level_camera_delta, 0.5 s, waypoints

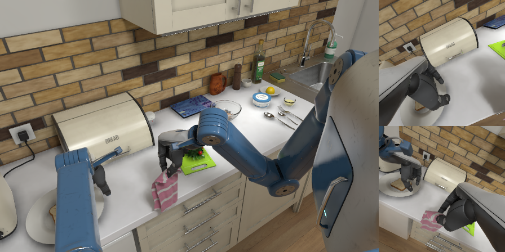R -85 655 672, -22 97 -8, -57 -6 82, 0, tips 22 55 175, 23 76 176, 9 64 89, -14 61 80, -31 59 72. L -313 726 673, 19 97 13, 58 0 -82, 23, tips 22 -35 177, 22 -98 178, 9 -62 105, -14 -57 94, -30 -56 85. Camera 1765, -1 58 82, 100 2 0

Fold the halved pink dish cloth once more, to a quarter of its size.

R509504487t502517494i503483493m500500500r499500500l501500500 L500500500500500500499t500500500i500500500m500500500l500501499
